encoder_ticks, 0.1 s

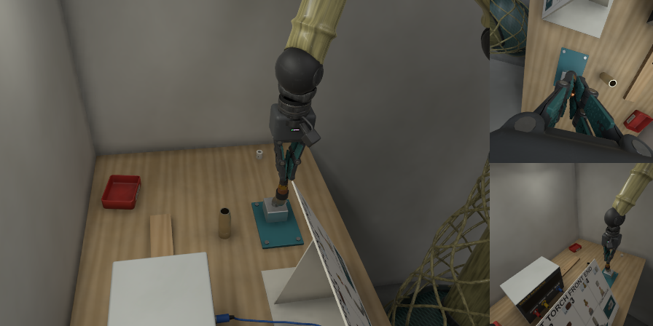R joints 150 21 -4 124 -37 -27 -46, 589 -353 196, 1 0 -100, 91 -43 1, 6. Torso joints 750. Base. Camera 1077 176 785, -45 -63 -63, -83 56 4
3755,2289,2002,3463,1626,1738,1528,6,750,0,0,2048

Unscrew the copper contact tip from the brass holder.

3760,2355,2039,3463,1509,1691,1320,0,750,0,0,2048
